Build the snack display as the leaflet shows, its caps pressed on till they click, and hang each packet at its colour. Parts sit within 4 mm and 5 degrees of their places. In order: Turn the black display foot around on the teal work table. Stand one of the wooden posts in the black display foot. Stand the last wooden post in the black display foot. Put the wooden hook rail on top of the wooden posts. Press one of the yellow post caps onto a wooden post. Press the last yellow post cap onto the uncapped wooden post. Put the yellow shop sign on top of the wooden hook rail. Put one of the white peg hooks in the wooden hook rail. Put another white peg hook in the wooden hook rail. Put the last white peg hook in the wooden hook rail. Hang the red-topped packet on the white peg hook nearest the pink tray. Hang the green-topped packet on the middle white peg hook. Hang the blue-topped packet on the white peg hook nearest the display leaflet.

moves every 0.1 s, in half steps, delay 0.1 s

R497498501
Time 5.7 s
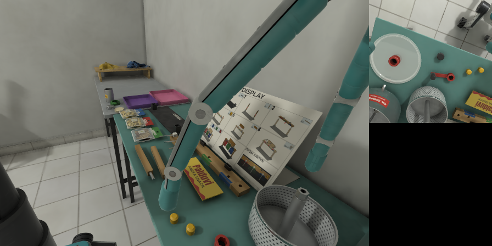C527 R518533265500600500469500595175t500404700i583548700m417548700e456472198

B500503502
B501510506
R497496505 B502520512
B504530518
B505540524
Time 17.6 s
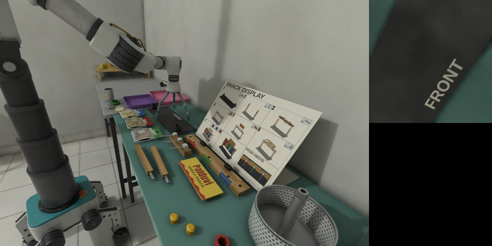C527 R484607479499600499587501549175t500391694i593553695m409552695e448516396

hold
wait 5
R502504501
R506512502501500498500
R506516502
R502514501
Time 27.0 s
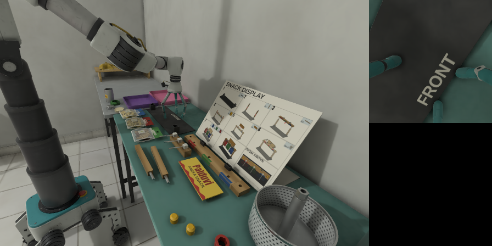C527 R485608479498600499587502549084t500445701i530533699m468533700e447516398

Rt500486498i519509501m484507501
Rt500479501i513517504m476500502
Rt500479498i515515501m475498500
Rt500483499i516514501m484493501
Rt500486500i516514501m494489502
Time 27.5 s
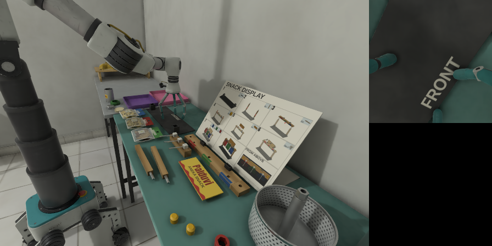C527 R484609478499600500587500550102t500432698i526530696m451540699e447517396

Rt500513502i507503503m516495501
Rt500521502i504496504
Ri502490504
Rt500521500i501486504m508495500
R492520494497502501500t500518500i501484504m507496500
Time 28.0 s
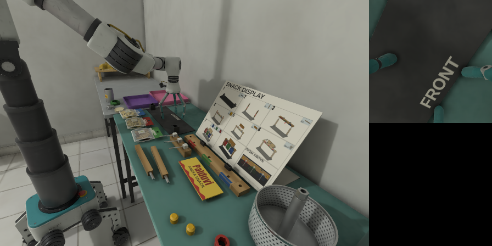C527 R484608478500600501587500549099t500439699i535538699m461539700e447517396

Rt500512501i501484504m508496500
hold
R488522492
R488522492t500479499i502504498
R488510492i503508496
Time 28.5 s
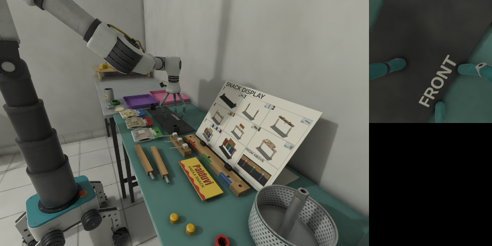C527 R484608479500600502588499548084t500452700i536533701m468537700e447517395

R488492492t500479499i502511495
R491468496t500481498i504512497
R492446497t500496500i501503500
R494450498t500506501i501493503
R496508499500500500500t500512502i502486503
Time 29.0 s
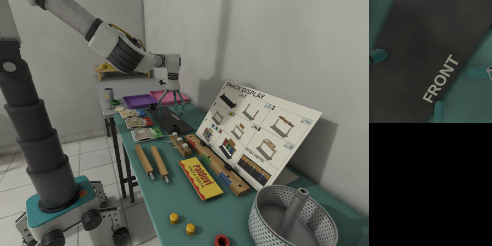C527 R483604478499600500587500549109t500424698i539545696m469535700e448517394

Rt500509501i504486502
Ri504490501
Rt500502500
Ri501497500
Rt500516500i487491500m500484500
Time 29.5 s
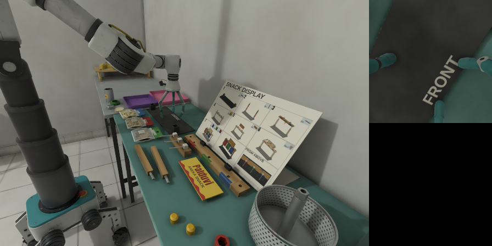C527 R483606478499600500587501549095t500437700i544527700m469534700e448517394

Rt500520500i487491500
Rt500521499
R498496499t500520498
Rt500520497
Rt500520496
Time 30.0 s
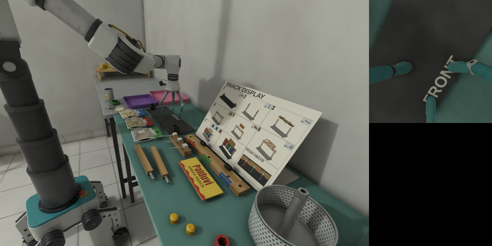C527 R483606478499600500587501549061t500462699i531518700m469519700e448517394

Rt500520495
R497498501t500519494
Rt500519493
Rt500518492
Rt500518491
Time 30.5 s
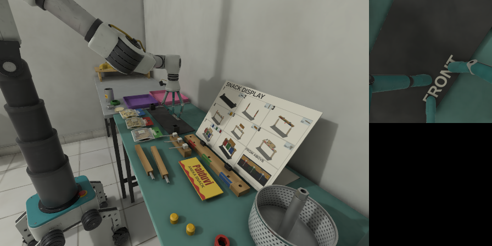C527 R483606478499600500587501549037t500498689i531518700m469519700e448517394

Rt500517490
Rt500516490
Rt500515490
Rt500513491
R497484498500498500500t500512492
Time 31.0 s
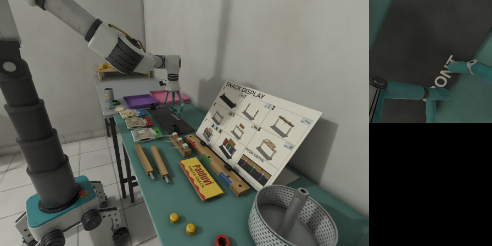C527 R483606478499600500587501549052t500525673i531518700m469519700e448517394

R498466496500496500500t500511494
R500454490498488499500t500510494
R500458478498476499500t500510494
R502466468498466499500t500510493
R504474462498458499500t500510493
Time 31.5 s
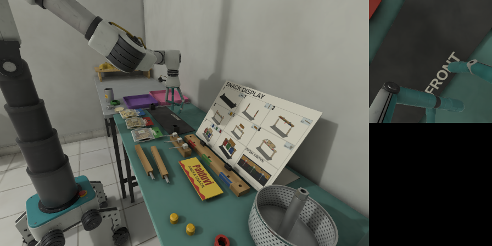C527 R483599475500600500582500557064t500543662i531518700m469519700e450515391

R504480459498456499500t500509493
R504484459497454501500
R503486456497454501500
R506486456496454499500
R504486455496454499500e518478459
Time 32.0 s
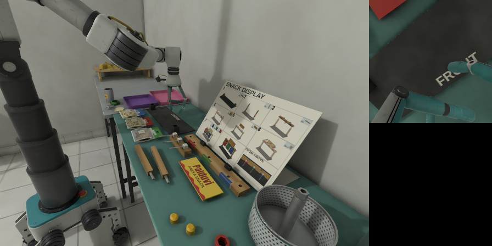C527 R485596466501600498559501581071t500554654i531518700m469519700e453512382

R503488456497454501500e518476459
R503490456497454501500
R503490456497454501500
R503492456497454501500
R504490455497454501500
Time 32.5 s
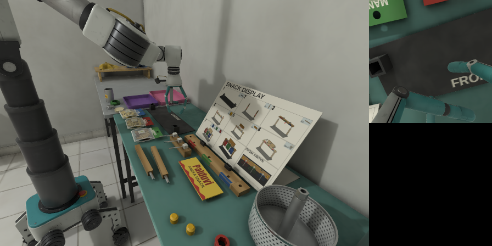C527 R486594457502600497532503595071t500554654i531518700m469519700e457508373

R505492453496456499500
R504492455496454499500
R503492456494454501500
R503492456496454502500
R503492456496454502500
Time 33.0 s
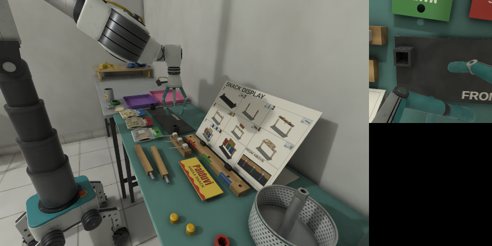C527 R488593447503600495498505600071t500554654i531518700m469519700e458504365

R504494455496456502500
R503494456496456502500
R504494459497458501500
R505494460497464501500
R502494461497470501500
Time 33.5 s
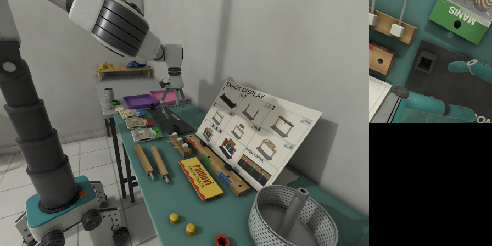C527 R489592438504600494465507593071t500554654i531518700m469519700e459500357

R502496468497480501500
R500496483497488501500
hold
R497496501
hold
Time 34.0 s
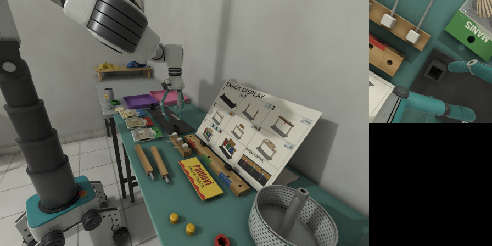C527 R490591432504600492451509587071t500554654i531518700m469519700e460498352

hold
R499516497
R501536496
R500554493
R502558494
R501552496
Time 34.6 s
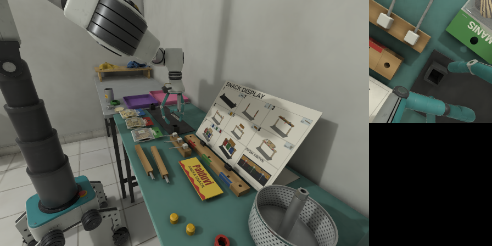C527 R491597432504600492451509587071t500554654i531518700m469519700e459500353

R498542496
R499524497
hold
hold
hold
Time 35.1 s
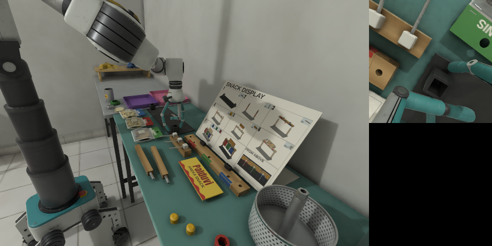C527 R491605431504600492451509587071t500554654i531518700m469519700e457503355

hold
Ri489494501m511493500
hold
Ri489494500m511493500
Ri490494499m510494499
Ri489494499
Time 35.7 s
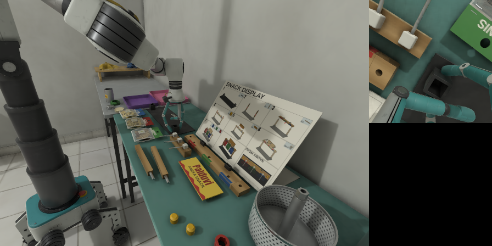C527 R491605431504600492451509587055t500554654i521512701m480512700e457503355

Ri487492498m512493498
Ri484492496m514493498
Ri482492494m515494497
Ri481493494m519494495
Ri480495494m520495494
Ri479497494m521497494
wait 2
R498482499495500497500e507490504
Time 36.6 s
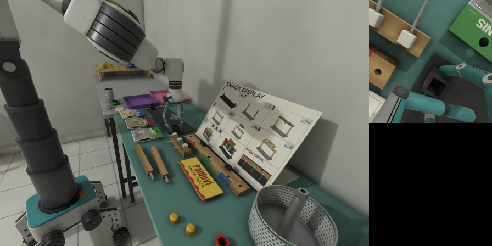C527 R491605431504600493451509587051t500554654i519509701m482509701e457503355

R499466502492498494500
R501452506488498492500
R503442507487498491500
R505438511487496491500
R507436512487496491500
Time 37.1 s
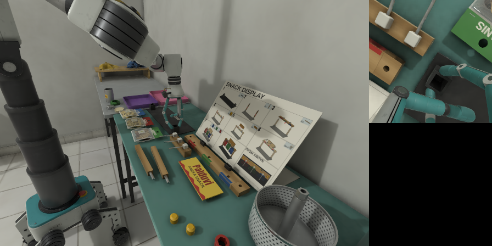C527 R491601431507599488451514586052t500554654i520511702m482510702e459501357

R504460508i505499501m491500502
Rm490501502
R497504498502500501500
hold
hold
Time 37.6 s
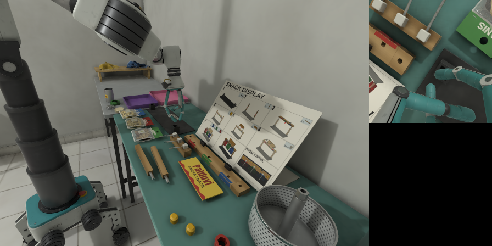C527 R493592432512598482450522584043t500554654i513507700m487507699e460499359

hold
hold
Rt500487515i510506500m490506500
hold
Rt500487514i510506500m490506500
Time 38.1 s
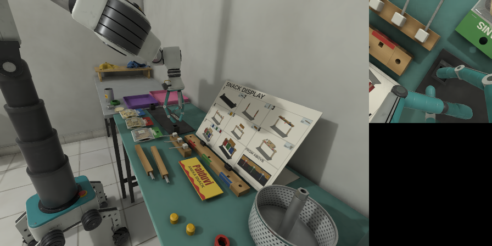C527 R493593432511598483450521584045t500551658i515508700m485509700e460499359

Rt500485513
Rt500485513
Rt500484512
Rt500483511
Rt500482510
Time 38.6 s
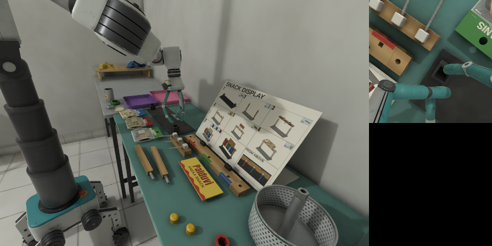C527 R493593432511598483450521584041t500523684i525514700m475514700e460499359

Rt500482510
Rt500481508
Rt500483506
Rt500486504
Rt500486502
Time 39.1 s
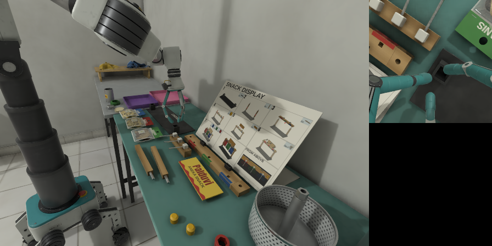C527 R493593432511598483450521584030t500493698i525514700m475514700e460499359

Rt500487502
Rt500488501
Rt500487501
Rt500488500
Rt500488500
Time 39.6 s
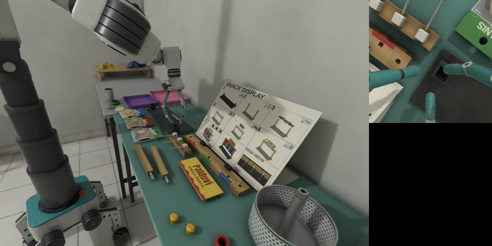C527 R493593432511598483450521584044t500473700i525514700m475514700e460499359

Rt500487500
Rt500489500
hold
Rt500497499
hold
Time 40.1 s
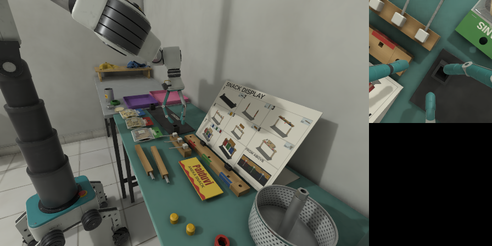C527 R493593432511598483450521584055t500456700i525514700m475514700e460499359

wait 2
R491502503505502503500
R486508507512502508500
R481516511521502512500
R479524513524502514500
R486534510523502513500
